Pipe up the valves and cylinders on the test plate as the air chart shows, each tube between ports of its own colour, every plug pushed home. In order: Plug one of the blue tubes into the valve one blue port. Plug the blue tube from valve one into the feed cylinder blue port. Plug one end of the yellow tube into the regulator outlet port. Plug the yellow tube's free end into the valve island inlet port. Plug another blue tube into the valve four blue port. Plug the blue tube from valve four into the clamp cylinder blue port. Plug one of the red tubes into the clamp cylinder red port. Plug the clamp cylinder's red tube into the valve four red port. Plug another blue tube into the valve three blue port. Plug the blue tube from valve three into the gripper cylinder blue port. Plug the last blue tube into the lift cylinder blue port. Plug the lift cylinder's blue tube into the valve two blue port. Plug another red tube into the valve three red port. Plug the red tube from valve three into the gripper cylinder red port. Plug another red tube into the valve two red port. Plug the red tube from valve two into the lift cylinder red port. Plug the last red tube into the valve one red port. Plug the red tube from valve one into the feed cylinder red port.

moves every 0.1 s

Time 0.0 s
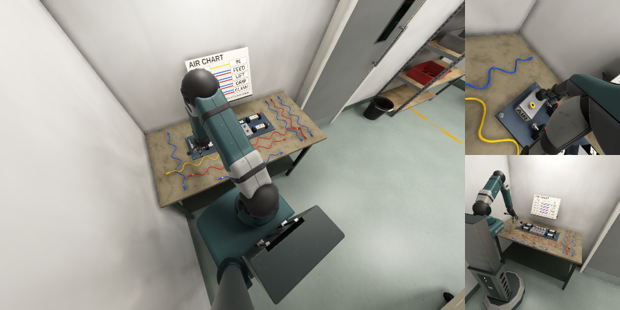C559 R448703384499600500444500583096t515488623i521606624m504606625e483566341 E466559

hold
Rm500498500
Ri498500500m500481499
Ri496500500m500456485
Ri495500500m501445462
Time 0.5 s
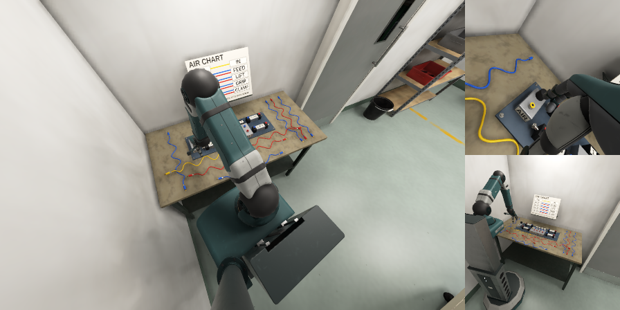C559 R448703384499600500444500583086t515488623i518605624m504573618e483566341 E466559

Rm502458456
Ri498500500m502481468
Rm501495486
Rm501499493
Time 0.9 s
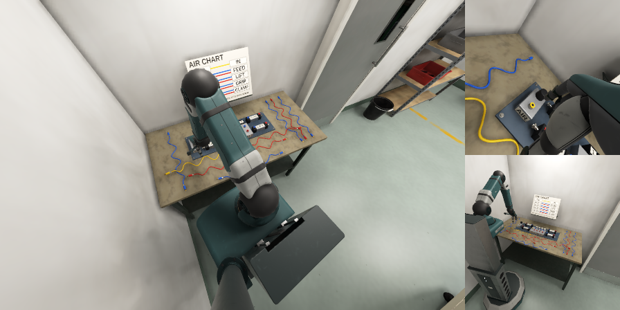C559 R448703384499600500444500583071t515488623i516605624m506544578e483566341 E466559

Rt500501500i499499500m500500495
R501492499t500511501i499489501m500500497
R501480497t500514501
R503466493498500499500t500514499i500486496
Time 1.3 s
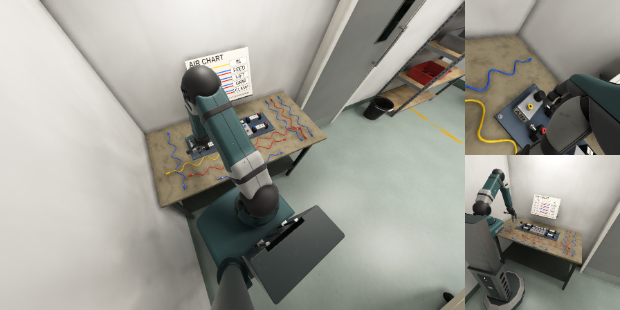C559 R449698383499600499444500583055t515499624i515595625m506544574e484563339 E466559

R505454489497499498500t500511493i500487489
R507446485496499497500t500513485i501486483
R508443483496499497500t500511485i501489487
R508442482495499497500t501511489i502490493
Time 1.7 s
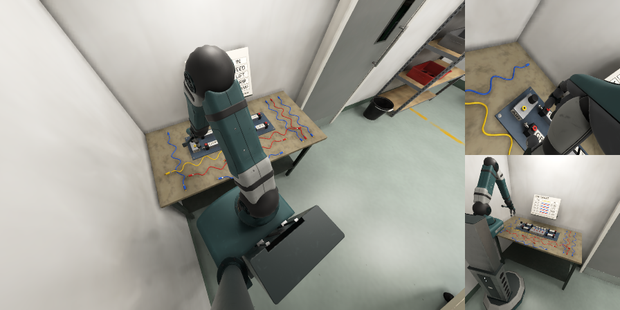C559 R452676377503600495443506582030t516515610i516577608m506544574e493547326 E466559

R509442481495499496500t501512495i501490499
R509443480495499496500t501508498i501495500
R509443479495499496500t500503499i500495500
R509443479495499496500
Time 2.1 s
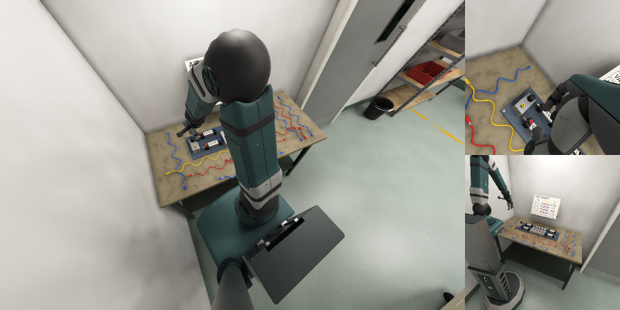C559 R456653368508599489442514580018t516523607i517569608m506544574e506534307 E466559

R509443479495499496500
R508442479494498496500t501502500i500499500
R508442479494498496500t501503500
R509443480494498496500t501503500
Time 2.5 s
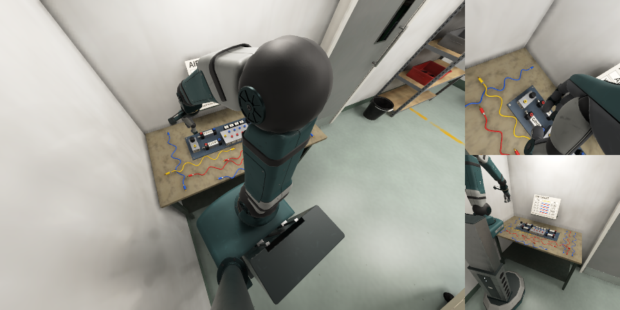C559 R459632361512598483442521578016t517525607i517567608m506543574e518529289 E466559

R509444480495499496500t500501499i501497499m500500499
R507452482495499496500t500504498i501494497m500500497
R505463486496499497500t500501500i500501500m500501500
R503478492497499498500i499502501m500500501
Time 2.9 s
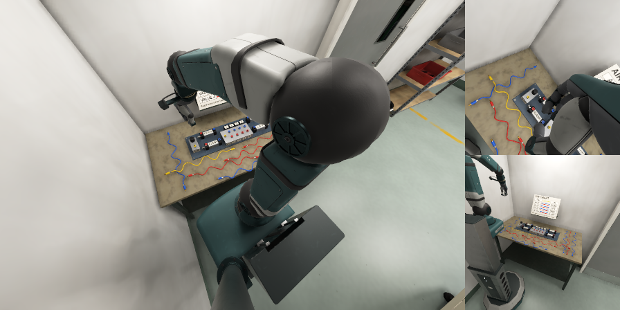C559 R463613353517596478441528576011t517528605i518564606m506544572e526528279 E466559

hold
R500498500
hold
hold
R500501500
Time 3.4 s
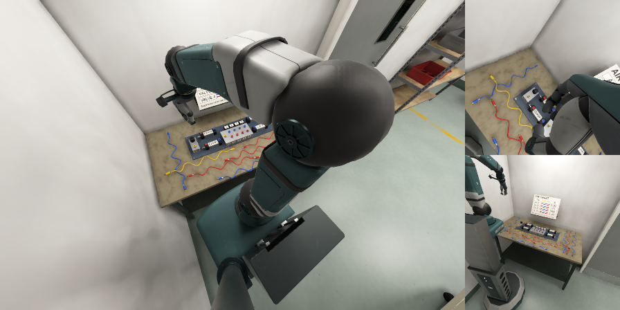C559 R463610353518596477441529576013t517527606i517567608m506544574e527528278 E466559

R500504500e500503500
R500507500e500508500
R500511500e500512500
R500514500e500515500
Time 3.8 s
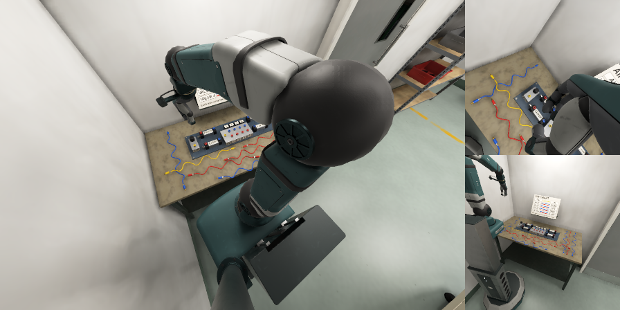C559 R463610353518596477441529576013t517527606i517567608m506544574e527528278 E466559

R500518500e500518500
R500521500e500521500
R500524500e500522501
R500527500e499522501
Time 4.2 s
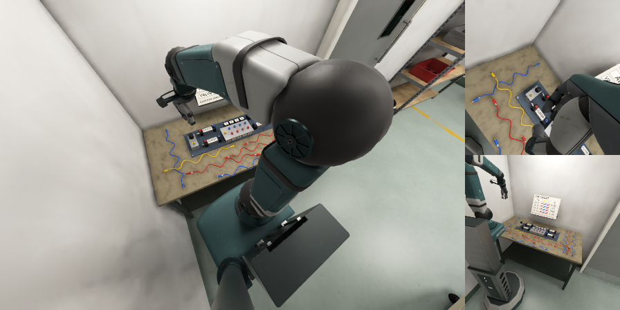C559 R463611352518596477441529576013t517527606i517567608m506544574e527529278 E466559

R500526500e499522501
R500524500e500522500
R500521500e500522500
R500521500e500522500
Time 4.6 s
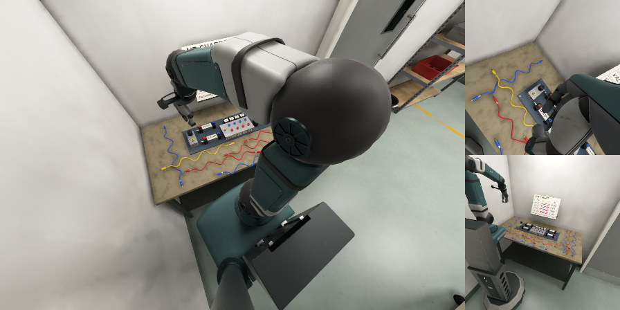C559 R463612352518596477441529575013t517527606i517567608m506544574e526528279 E466559

R500521500e500522500
R501522500e500522500
R501521500e500522500
R500522500e500522500
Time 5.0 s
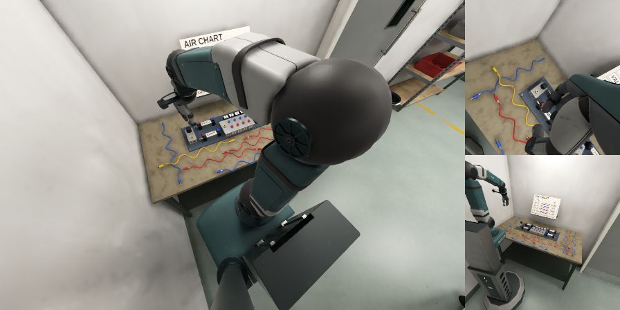C559 R463612352518596477441529576013t517527606i517567608m506544574e527529279 E466559

R500521500e500522500
R500523500e500522500
R500522501e500522500
R500521500e500522500
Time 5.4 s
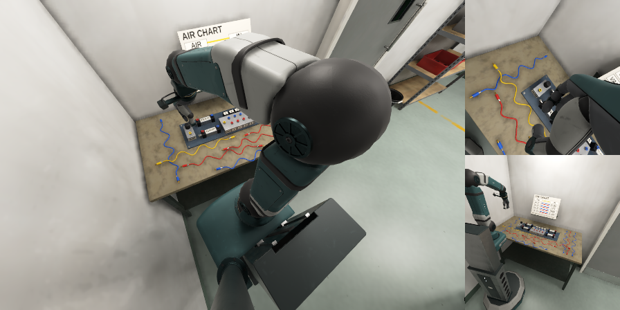C559 R463612352518596477441529576013t517527606i517567608m506544574e526529279 E466559

R500522500e500522500
R500522500e500522500
R500522500e500522500
R500520500e500522500
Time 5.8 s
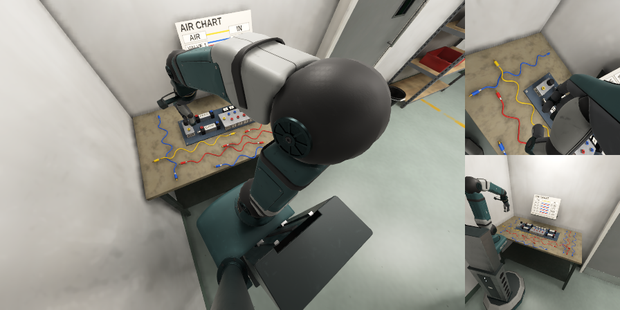C559 R463612353518596477441529576013t517527606i517567608m506544574e526529279 E466559

R501522500e500522500
R501522500e500522500
R500521500e500522500
R500522500e500522500
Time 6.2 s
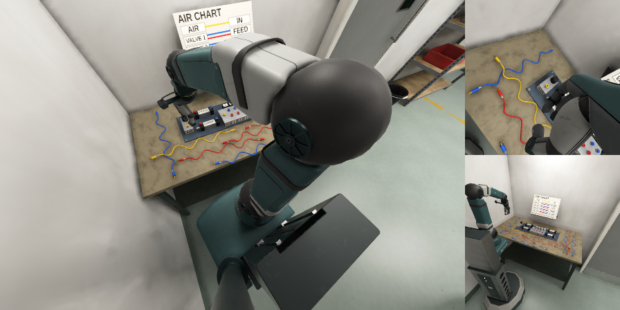C559 R463612352518596477441529576013t517527606i517567608m506544574e526529279 E466559

R500521500e500522500
R500522500e500522500
R500522501e500522500
R500523500e500522500
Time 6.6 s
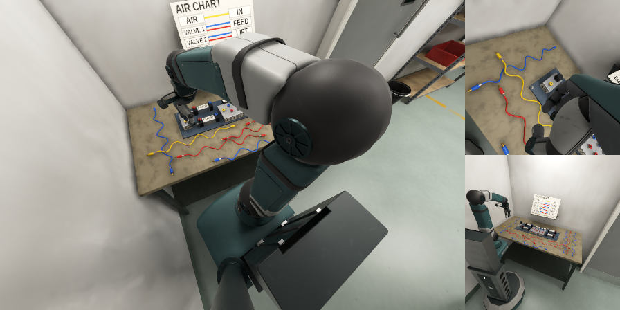C559 R463612352518596477441529576013t517527606i517567608m506544574e526529279 E466559

R500522500e500522500
R500521500e500522500
R500521500e500522500
R500522500e500522500
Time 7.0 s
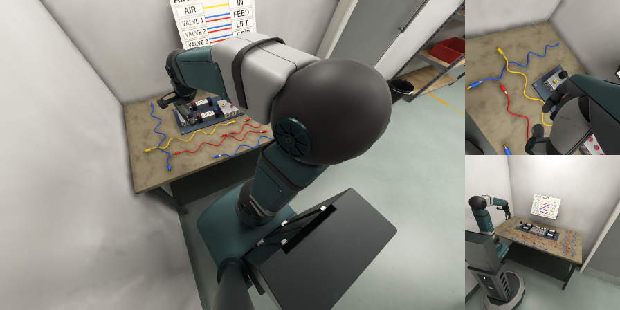C559 R463612353518596477441529576013t517527606i517567608m506544574e526528279 E466559

R500523500e500522500
R500522500e500522500
R501522500e500522500
R501521500e500522500
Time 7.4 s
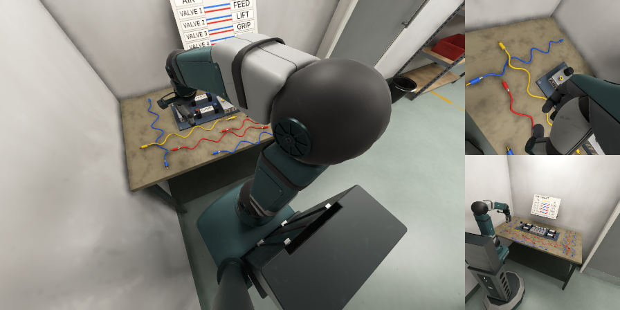C559 R463612352518596477441529576013t517527606i517567608m506544574e526529279 E466559

R500520500e500522500
R500517500e501522499
R500513500e501519499
R500509501e500513499
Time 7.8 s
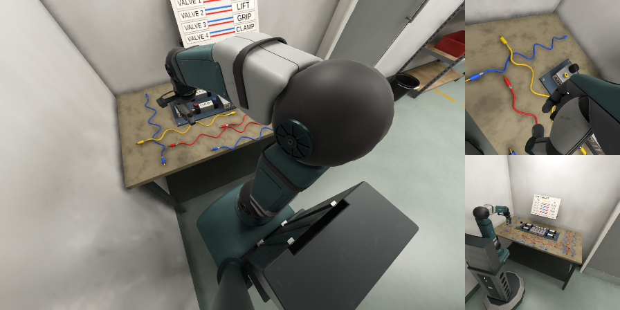C559 R463610352518596477441529576013t517527606i517567608m506544574e527528278 E466559

R500506501e500507500
hold
hold
hold
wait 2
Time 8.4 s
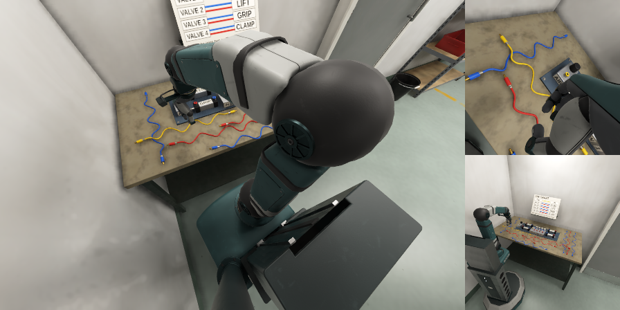C559 R463610353518596477441529576013t517527606i517567608m506544574e527528278 E466559

B500500496
B500500490
B500500482
B500500475
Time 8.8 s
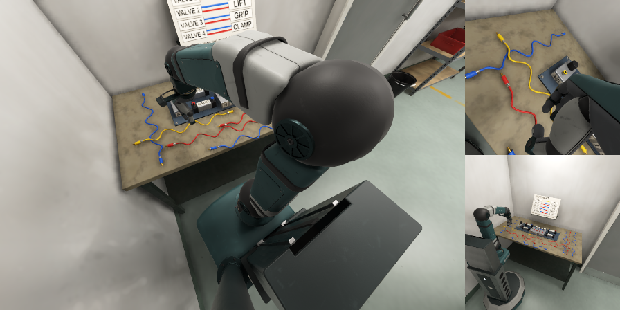C559 R463610353518596477441529576013t517527606i517567608m506544574e527528278 E466559

B500500469
B500500463
R501500500500500500500 B500500457
B500500451
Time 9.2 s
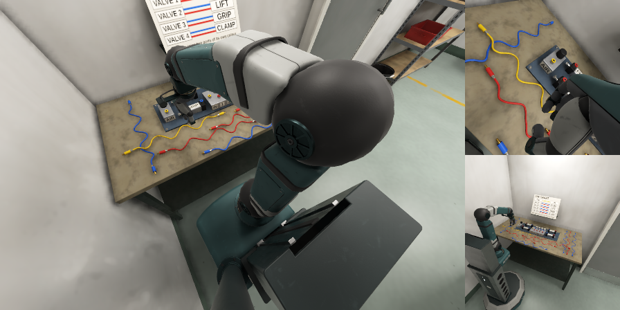C559 R463610353518596477441529576013t517527606i517567608m506544574e527528278 E466559

B500500445
B500500440
R500500501 B500500435
B500500431
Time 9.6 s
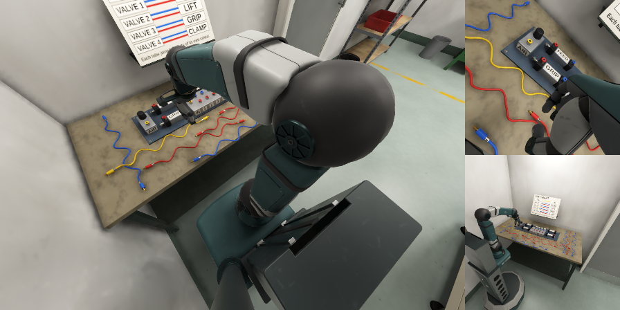C559 R463610353518596477441529576013t517527606i517567608m506544574e527528278 E466559

B500500426
B500500422
B500500419
B500500417
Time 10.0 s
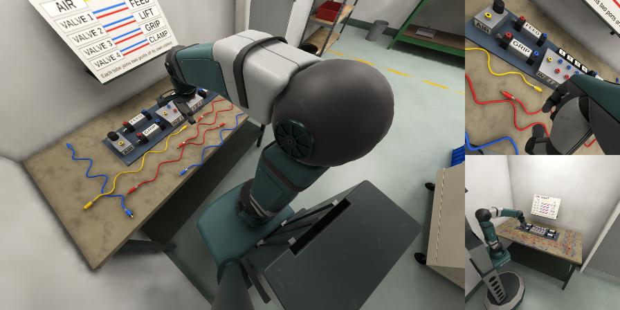C559 R463610353518596477441529576013t517527606i517567608m506544574e527528278 E466559

B500500414
B500500412
B500500410
B500500410
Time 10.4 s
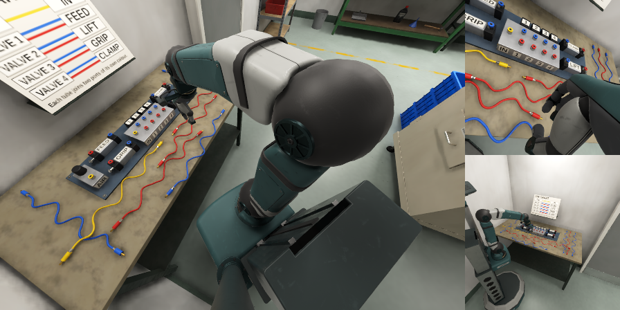C559 R463610353518596477441529576013t517527606i517567608m506544574e527528278 E466559

R501500500 B500500410
B500500409
B500500410
B500500411
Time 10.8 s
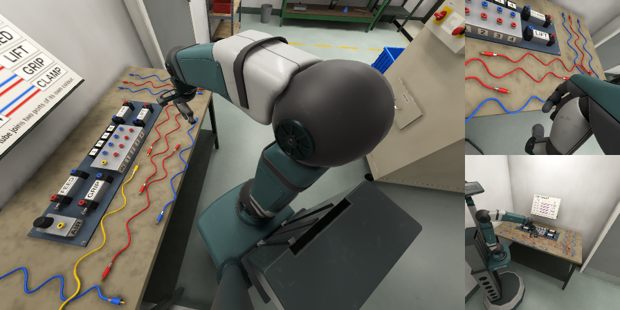C559 R463610353518596477441529576013t517527606i517567608m506544574e527528278 E466559

B500500413
B500500415
B500500418
B500500421
